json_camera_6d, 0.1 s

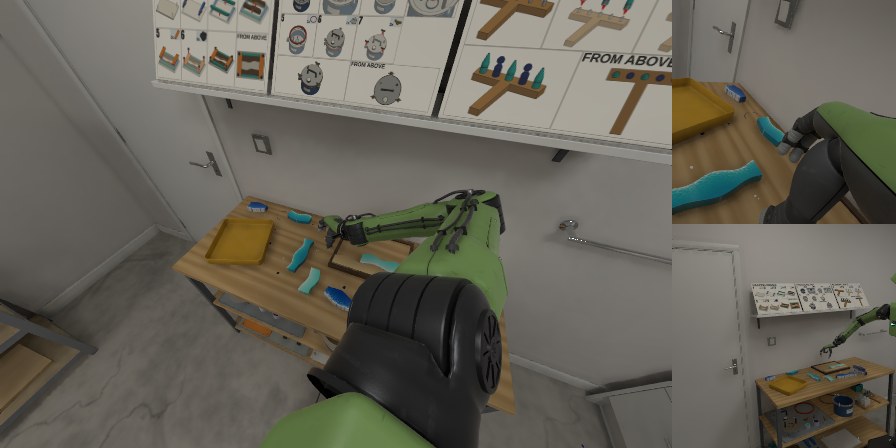R -41 49 829, -32 58 75, -28 -81 51, 59, tips 15 10 124, 24 83 125, 6 83 125, -10 41 66. Base. Head -57 46. Camera 1669, 0 -70 -72
{"arm": {"position": [-0.041, 0.049, 0.829], "rotation": [-0.904, 0.049, -0.425, -0.283, -0.814, 0.508], "gripper": 0.059, "thumb": [0.015, 0.010, 0.124], "index": [0.024, 0.083, 0.125], "middle": [0.006, 0.083, 0.125], "ring": [-0.010, 0.041, 0.066]}, "base": [0.000, 0.000, 0.000], "head": [-1.000, 0.801]}

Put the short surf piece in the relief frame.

{"arm": {"position": [-0.034, 0.048, 0.842], "rotation": [-0.926, -0.088, -0.368, -0.134, -0.834, 0.536], "gripper": 0.059, "thumb": [0.015, 0.009, 0.124], "index": [0.024, 0.083, 0.125], "middle": [0.006, 0.083, 0.125], "ring": [-0.010, 0.041, 0.066]}, "base": [0.000, 0.000, 0.000], "head": [-1.000, 0.801]}
